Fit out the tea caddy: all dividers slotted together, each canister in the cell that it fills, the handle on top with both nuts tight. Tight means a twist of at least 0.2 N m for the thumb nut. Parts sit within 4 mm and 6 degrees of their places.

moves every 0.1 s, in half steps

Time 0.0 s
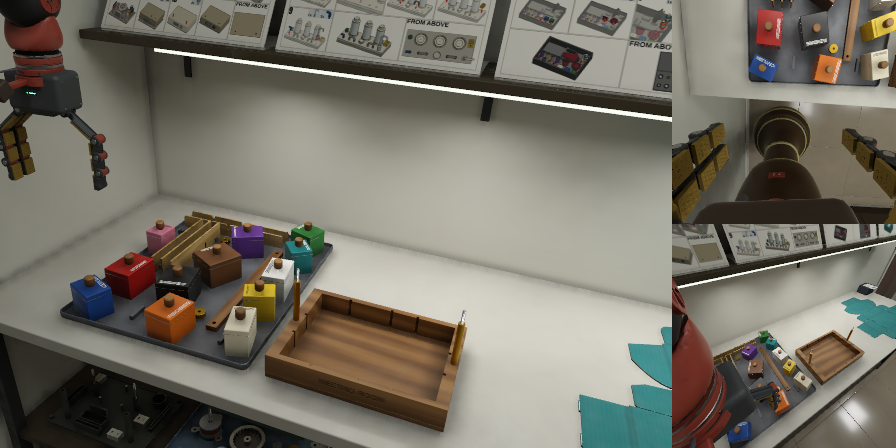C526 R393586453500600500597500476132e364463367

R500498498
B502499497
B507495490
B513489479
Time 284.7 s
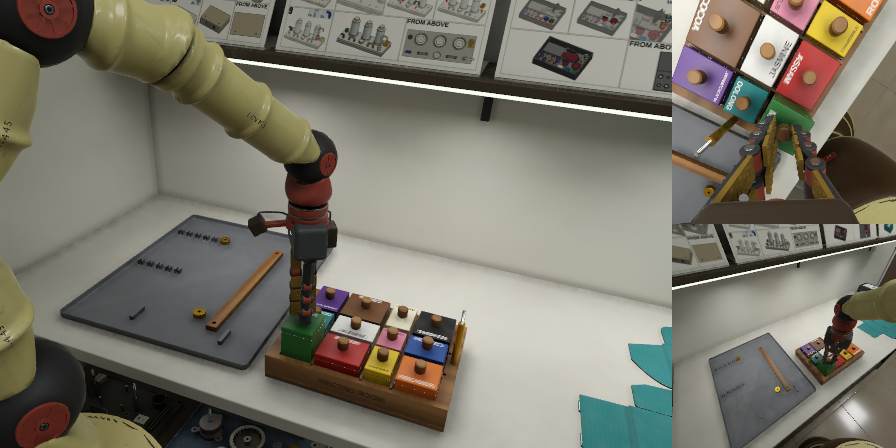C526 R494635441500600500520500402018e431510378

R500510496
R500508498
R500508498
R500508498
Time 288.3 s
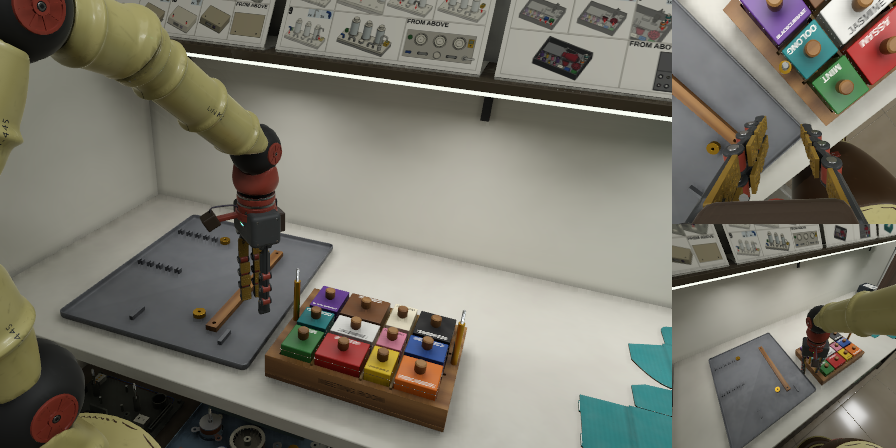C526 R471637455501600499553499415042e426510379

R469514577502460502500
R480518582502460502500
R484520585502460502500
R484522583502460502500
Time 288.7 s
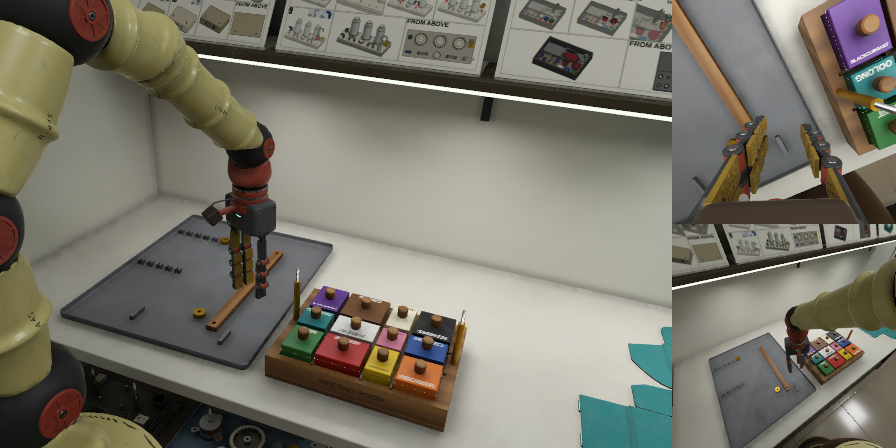C526 R467641472500600499574499432042e430513391

R484522583502460500500
R484522583502460500500
R482520586502462500500
R480524586502462500500
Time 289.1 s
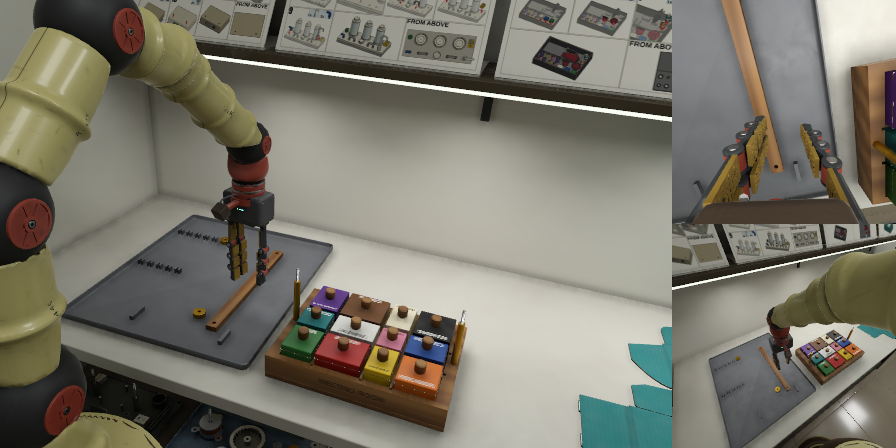C526 R463646489500600499589499455042e433518405

R482530585502466500500
R485544573502476500500
R491556559
R496554534
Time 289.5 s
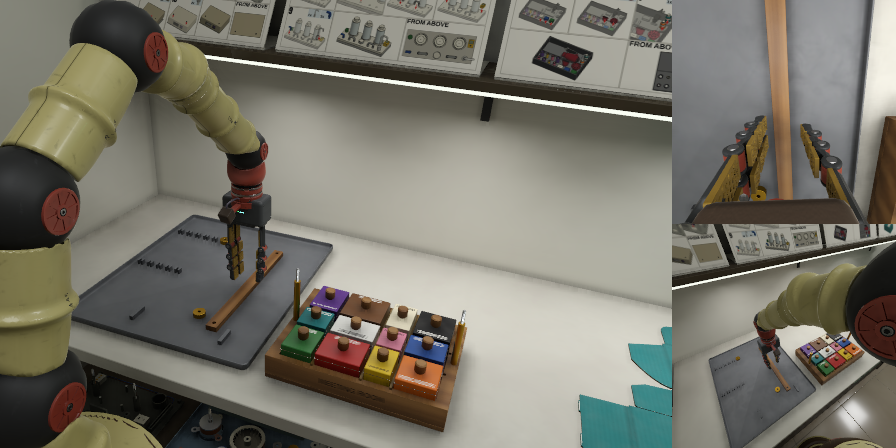C526 R461656504500600499595499468042e434526420

R499542512504500500500
R500520498
R501506494
hold
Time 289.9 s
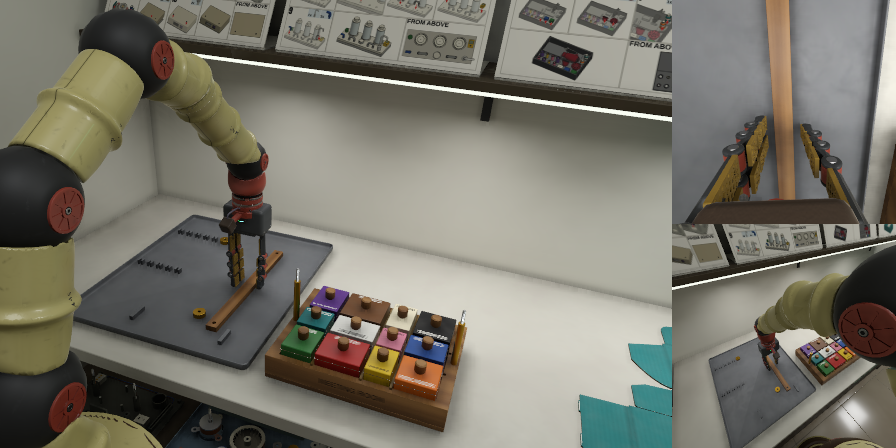C526 R461660504500600500595500468042e435528423

hold
hold
R500504498
R500510498500500500490
hold
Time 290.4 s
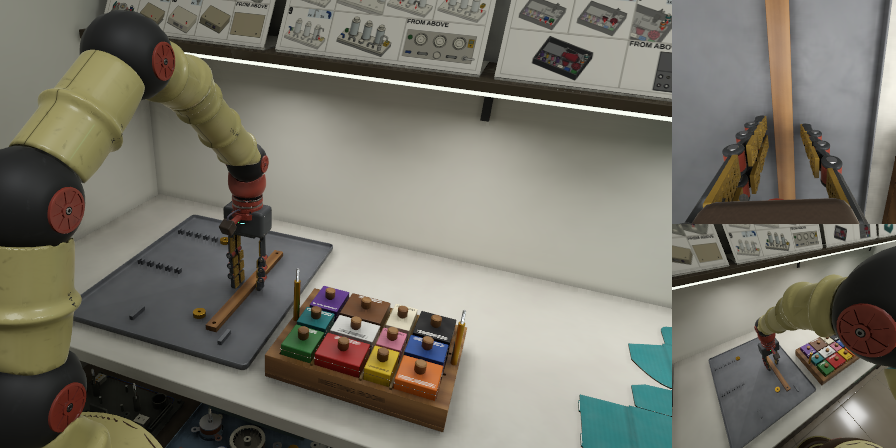C526 R461661504500600500595500468042e435529424

R500500498
hold
hold
hold
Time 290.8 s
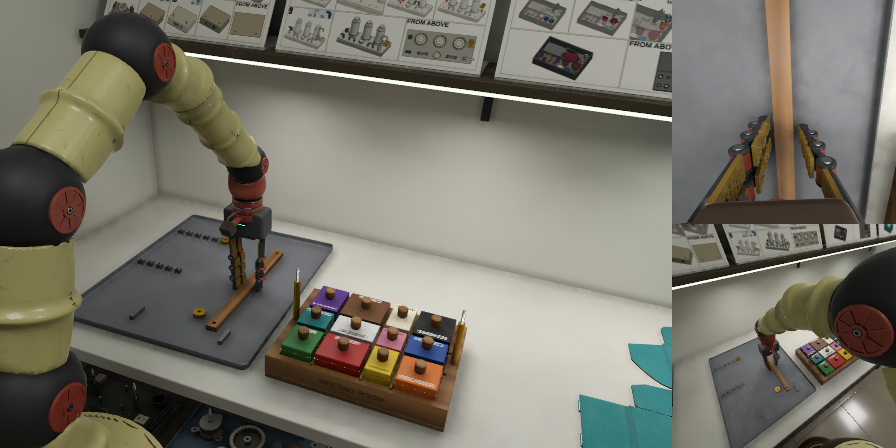C526 R461662504500600500595500468031e435529424

R500498498500500500469
hold
hold
hold
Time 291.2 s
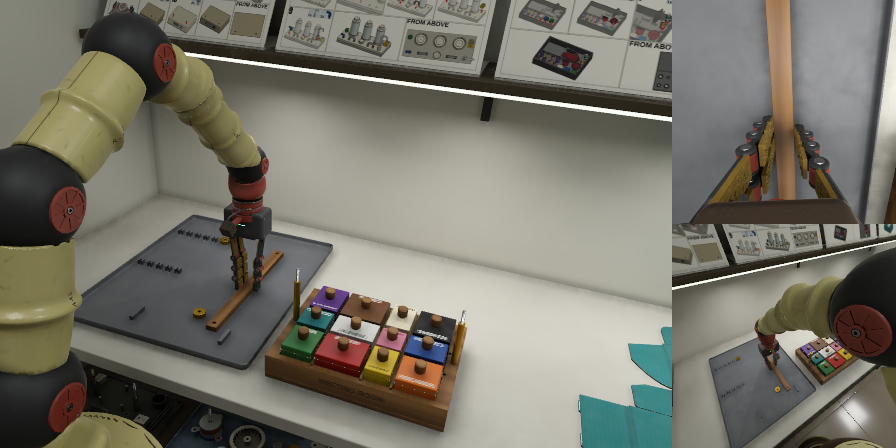C526 R461662504500600500595500468024e436529424

hold
hold
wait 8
R500474498
R500452496500502500500
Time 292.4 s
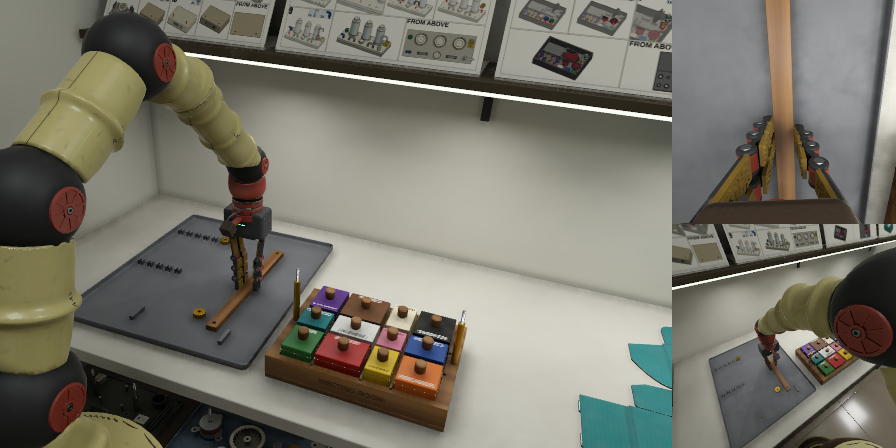C526 R461661504500600500595500468023e435529423

R509430493502510500500
R518428486500518500500
R526430485500526500500
R528438485498530500500
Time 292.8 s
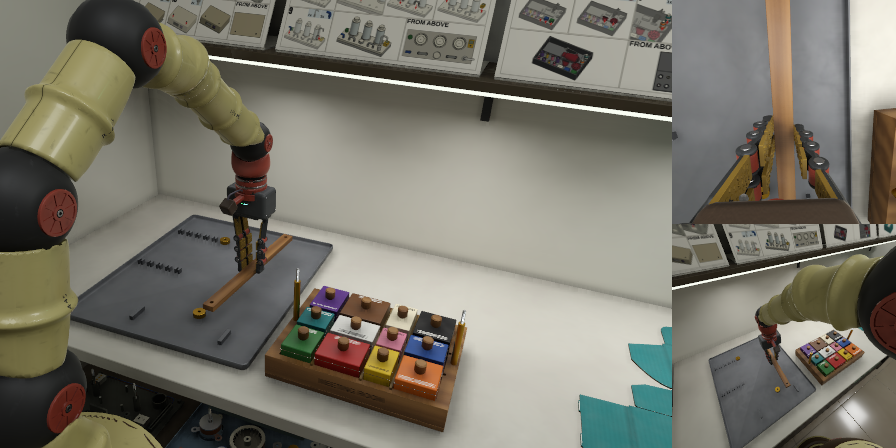C526 R464648503500600501591500457023e435524417

R526444483500532500500
R526444483500532500500
R526442481500530500500
R526442483500530500500
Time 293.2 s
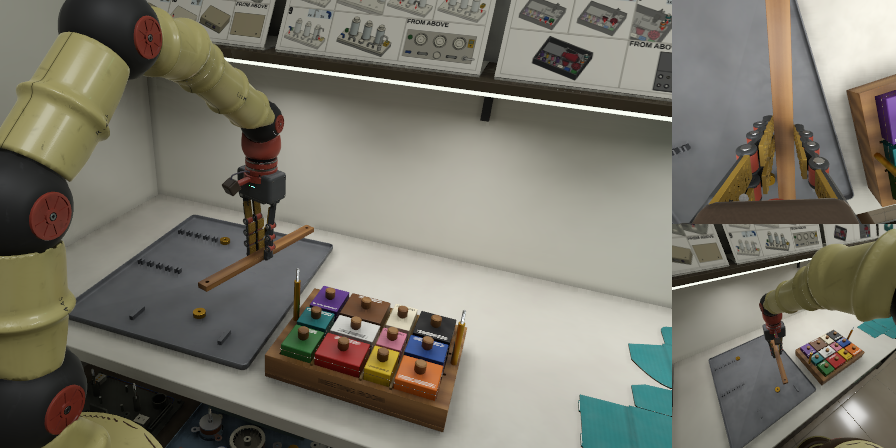C526 R469637500500600500579500439023e435520412

R528442485500530500500
R526444487500532500500
R526442485498532500500
R528444483498532500500
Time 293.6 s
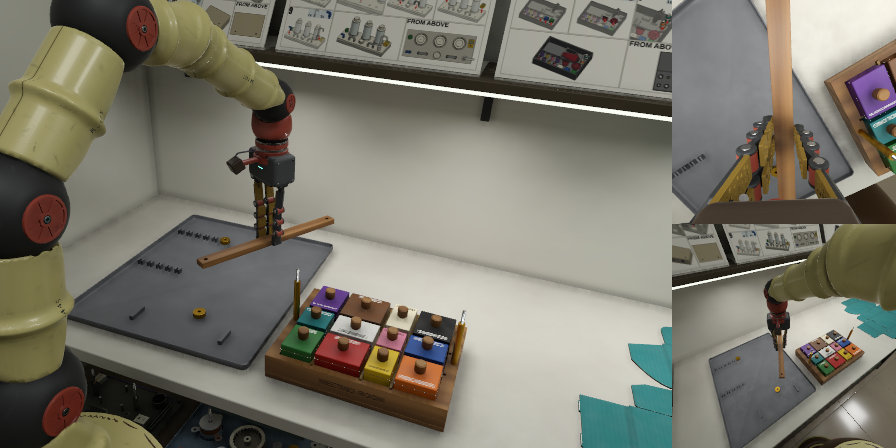C526 R474626497500600500564500423023e436517407

R531446479500530500500
R533454474500530500500
R538468464500530500500
R546482455500532500500
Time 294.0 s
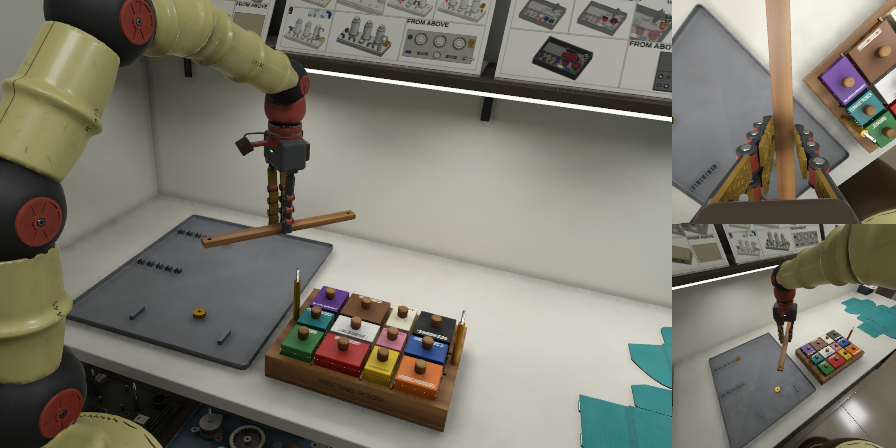C526 R481618493500600500546500411023e436515403

R550494447500532500500
R553496444500532498500
R555496442500530498500
R555496442498530500500
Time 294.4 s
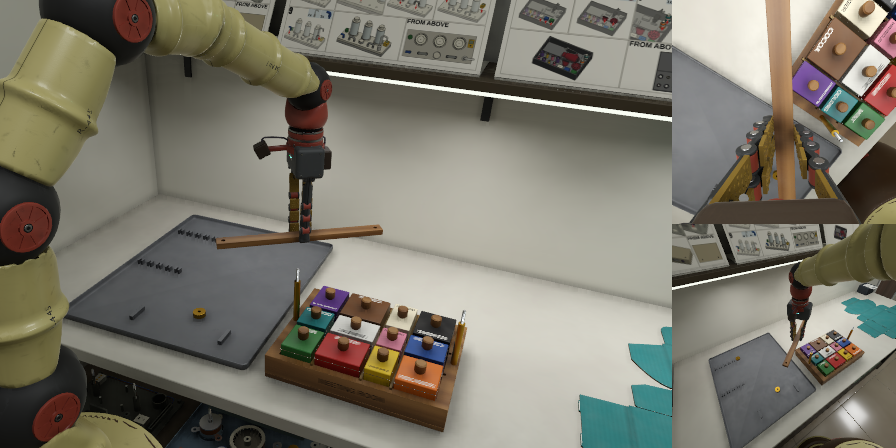C526 R491617482500600501525501403023e438513398

R555496444498532500500
R555496444498532500500
R553496444500530498500
R551496442500530498500
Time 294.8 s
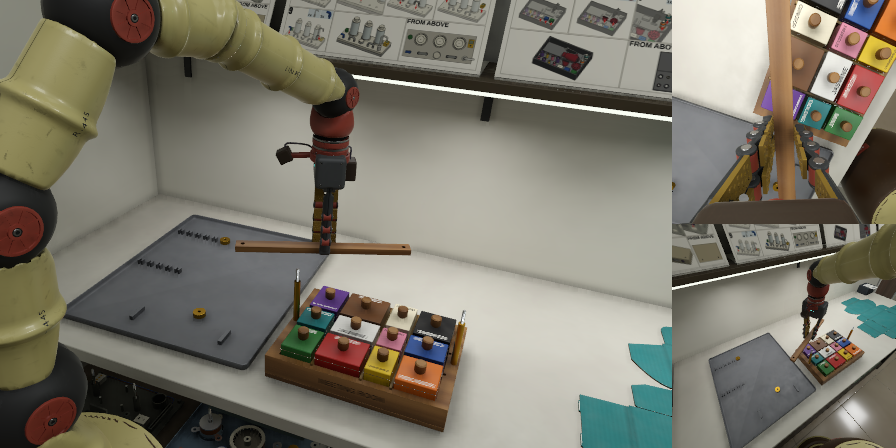C526 R502617472500600500504500400023e441513394

R551496443500530498500
R553496446500532500500
R555498446498532500500
R555500444498532500500
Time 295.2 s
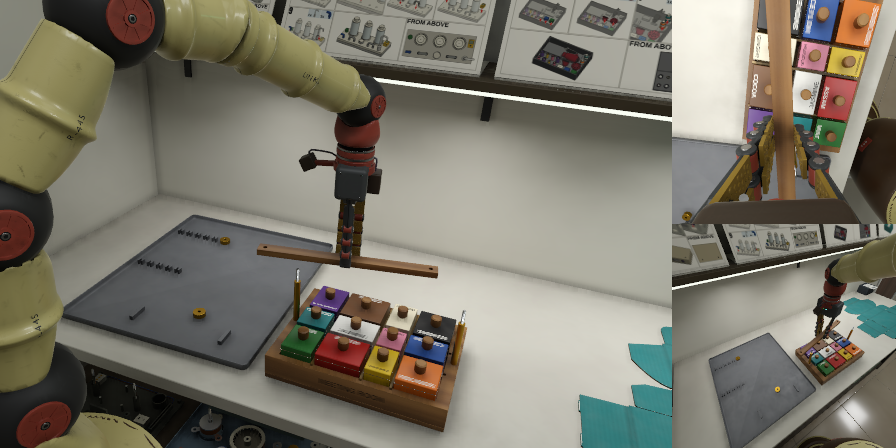C526 R513617461500600501482500402023e443513390

R555502442500528498500
R553504444500524498500
R544510453500516500500
R530512469
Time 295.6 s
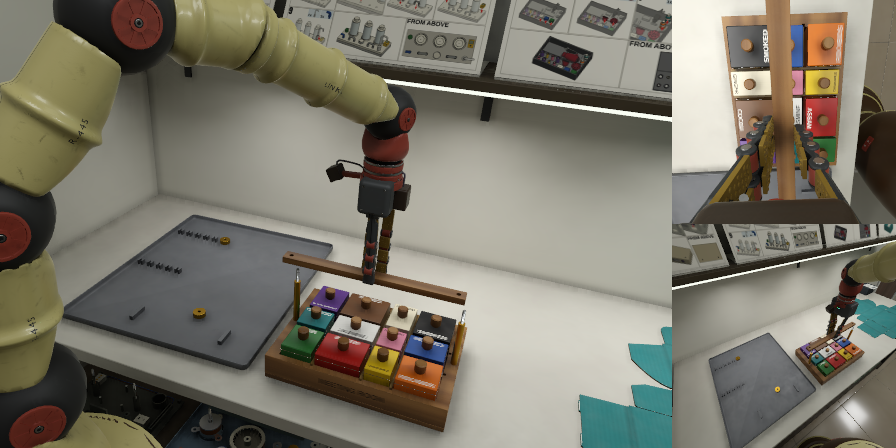C526 R523619450500600501466501406023e447513388

R514508485
hold
R498496498
hold
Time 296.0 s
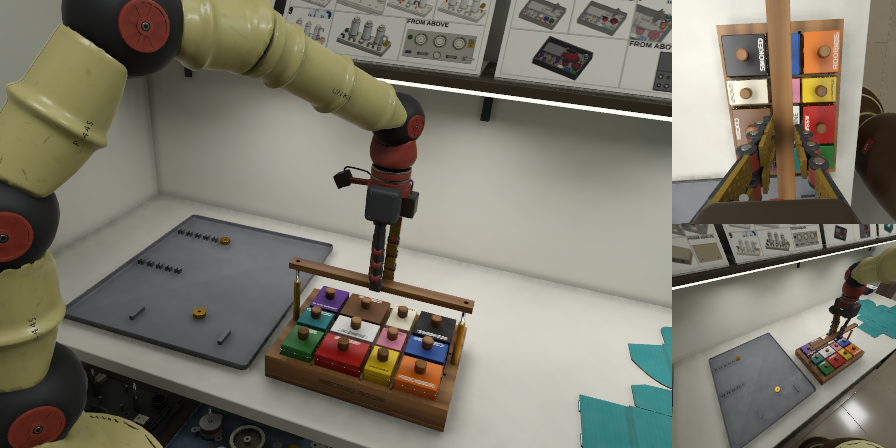C526 R525620449500600500465500406023e448513388

hold
R500498498
R500500498
R500502498
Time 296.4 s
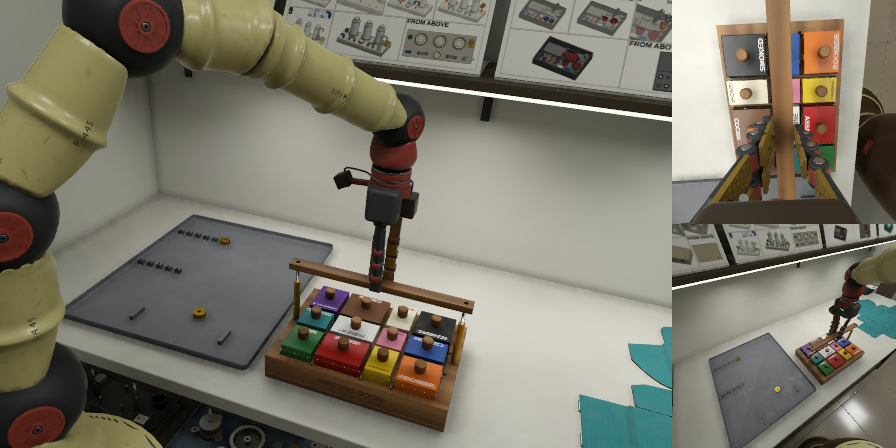C526 R525621449500600500465500406023e448514388

R498504498
R498504498
R498506496
R498504496
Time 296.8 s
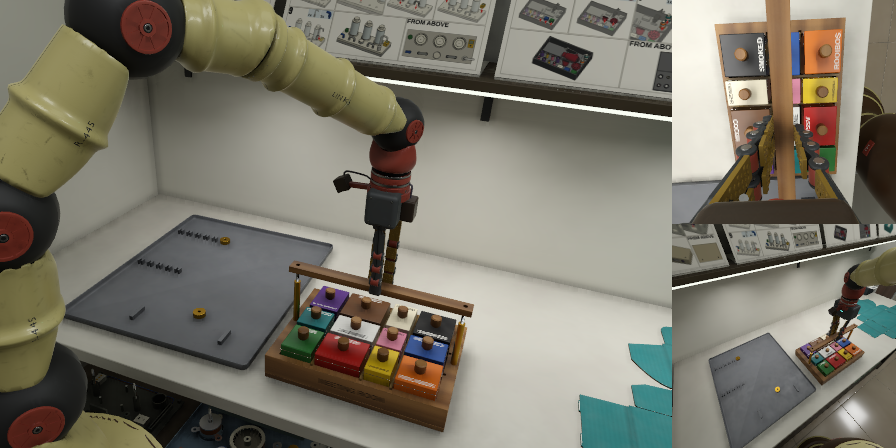C526 R525622449500600500465500406023e448514389

hold
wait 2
R498502498
R498506498
R498510498
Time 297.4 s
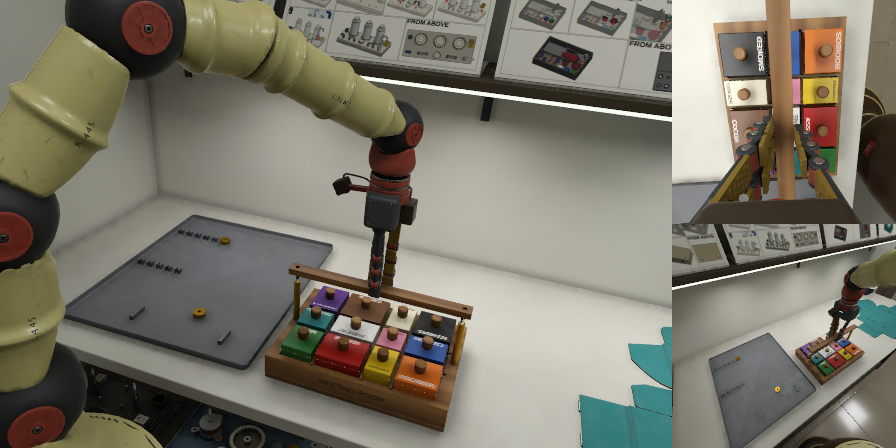C526 R525624449500600500465500406023e449514389

R500510498
R500510498
R500510498
R498508498
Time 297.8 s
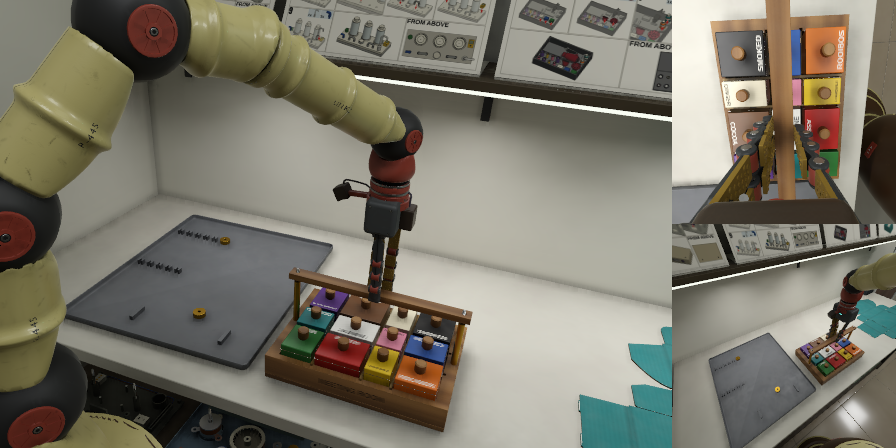C526 R525626449500600500465500406023e449515389

R498508498
R498506498500500498500
R498504498
hold
